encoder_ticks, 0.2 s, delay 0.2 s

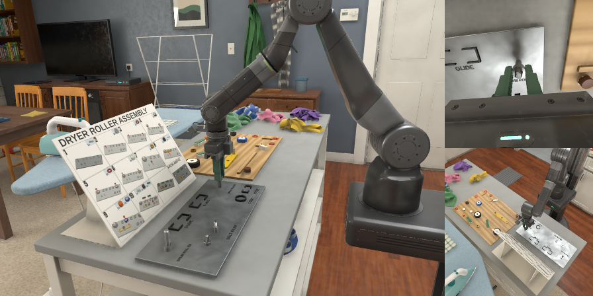R joints -14 42 87 0 51 14, 560 57 54, 0 0 -100, 0 -100 0, 20. Torso joints 430. Base. Camera 178 957 484, 36 -87 -33, -93 -37 -4
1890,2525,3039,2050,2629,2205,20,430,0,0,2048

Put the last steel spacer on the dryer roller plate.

1890,2537,3044,2050,2612,2205,0,430,0,0,2048
